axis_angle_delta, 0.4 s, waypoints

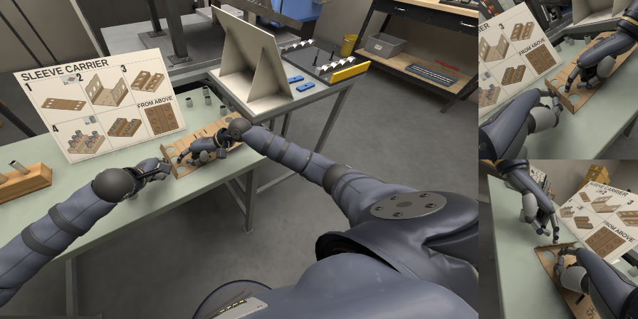R 553 -107 -9, 1 29 -96, 71 68 21, 0, tips 33 78 95, 30 114 120, 6 41 64, -10 37 59, -22 37 54. L 529 9 14, 3 -23 -97, -97 22 -8, 0, tips 33 -78 95, 27 -109 122, 5 -40 64, -10 -38 59, -22 -37 55. Base. Camera 114 -37 533, 56 -30 -77, -48 -88 0

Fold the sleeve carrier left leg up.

right position: 0.0 -0.1 -1.1; rotation: -0.73 0.69 0.01 2.6; index: -0.3 -0.9 0.4; middle: 0.0 0.0 0.0; ring: 0.0 0.0 -0.1; little: 0.0 0.0 0.0
left position: 0.2 -0.8 -0.8; rotation: 0.98 0.15 -0.13 4.2; thumb: 0.0 0.0 -0.1; index: 0.3 -0.1 -0.1; middle: 0.0 0.0 0.0; ring: 0.0 0.1 0.1; little: 0.0 0.0 0.0
base: 0.0 0.0 0.0
